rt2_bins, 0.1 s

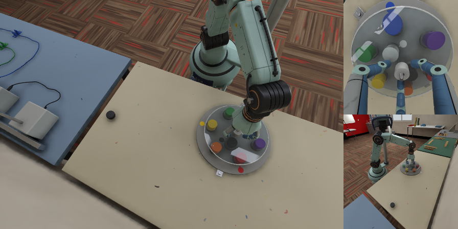R 372 314 73, 0 -1 -100, 88 47 0, 50, tips 0 -32 146, 29 17 146, -29 17 147. Base. Camera 671 265 703, -31 -28 -91, -57 82 -6

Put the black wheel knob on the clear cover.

0 131 121 137 128 128 124 165 128 128 128 128 128 128 128 128 128 128 128 128
